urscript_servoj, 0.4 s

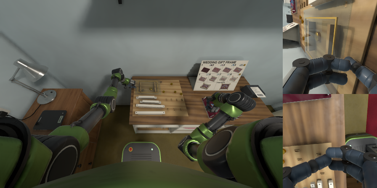R joints 47 6 131 29 -104 149, 396 -472 1003, 0 0 -100, -100 1 0, 0, tips 0 -6 128, 12 3 130, -12 4 130. L joints -2 41 43 18 -83 -91, 701 51 855, -1 -85 -53, 1 53 -85, 0, tips 0 34 145, 12 19 115, -12 18 115. Torso joints 632. Base. Head 0 57. Camera 121 -1 1625, 53 0 -85, 0 -100 0
servoj([0.8271, 0.1040, 2.2838, 0.5094, -1.8196, 2.5978]) # right
rq_move(255) # right
set_thumb([0.000, -0.006, 0.128]) # right
set_index([0.012, 0.003, 0.130]) # right
set_middle([-0.012, 0.004, 0.130]) # right
servoj([-0.0281, 0.7085, 0.7580, 0.3158, -1.4516, -1.5939]) # left
rq_move(255) # left
set_thumb([0.000, 0.034, 0.145]) # left
set_index([0.012, 0.019, 0.115]) # left
set_middle([-0.012, 0.018, 0.115]) # left
set_torso([0.632])
set_base([0.000, 0.000, 0.0000])
set_head([-0.0016, 1.0012])

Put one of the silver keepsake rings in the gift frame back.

set_thumb([0.000, -0.005, 0.127]) # right
set_index([0.012, 0.001, 0.129]) # right
set_middle([-0.012, 0.003, 0.129]) # right
servoj([-0.0737, 0.7117, 0.7488, 0.3134, -1.4299, -1.5518]) # left
rq_move(254) # left
set_index([0.012, 0.019, 0.116]) # left
set_middle([-0.012, 0.018, 0.116]) # left
